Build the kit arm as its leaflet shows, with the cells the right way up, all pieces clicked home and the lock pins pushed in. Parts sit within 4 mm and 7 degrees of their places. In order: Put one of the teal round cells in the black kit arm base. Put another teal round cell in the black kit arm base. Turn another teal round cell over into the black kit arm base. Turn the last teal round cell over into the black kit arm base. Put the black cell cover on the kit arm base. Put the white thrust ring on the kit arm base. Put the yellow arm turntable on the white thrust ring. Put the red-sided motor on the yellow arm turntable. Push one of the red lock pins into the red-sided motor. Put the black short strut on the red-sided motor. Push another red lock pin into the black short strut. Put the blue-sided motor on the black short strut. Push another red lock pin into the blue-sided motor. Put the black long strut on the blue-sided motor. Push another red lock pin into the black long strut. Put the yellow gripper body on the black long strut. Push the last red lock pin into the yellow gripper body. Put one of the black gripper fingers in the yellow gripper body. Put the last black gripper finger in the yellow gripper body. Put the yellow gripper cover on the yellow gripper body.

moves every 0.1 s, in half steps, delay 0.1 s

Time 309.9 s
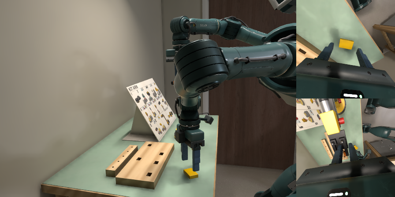C510 R532529474501600501595500469020e594475516 L531593427500600501528501404072e524507358

hold
R500488500 L499512497499498502500
R502474501 L499526497
R507458504499498502500 L499534497
R517452511499494502500 L499534497
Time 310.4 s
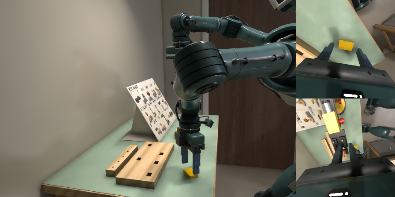C510 R533526475500600501595500469020e594474516 L531596427499600500528501404072e524508359

R539464532498484504500 L501526498e500518504
R562484549497472505500 L501518498500500500460e502518501
R576498561495466504500 L500508500500500500460e502510496
R578502562496464503500 L500502500500500500460
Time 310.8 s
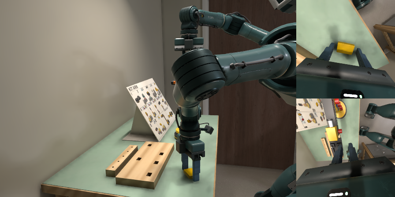C510 R543519483497600499599503484020e602469526 L531601426499600500528500404063e524511360

R580508563499464502500 L500500500500500500460
R581514564500464500500 L500500500500500500460
R581518564501464498500 L500500500500500500490
R581522564502464496500 L500500500500500500490
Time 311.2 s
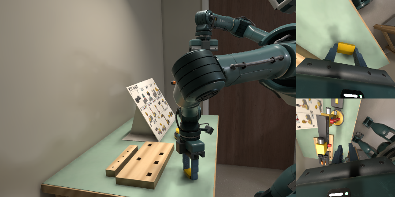C510 R560521496496600497599505511020e617472544 L531602426499600500528501404047e524512360

R580526563505464496500 L500500500500500500490
R577528560506466494500
R561522547505474496500e559516530
R541516533504480497500
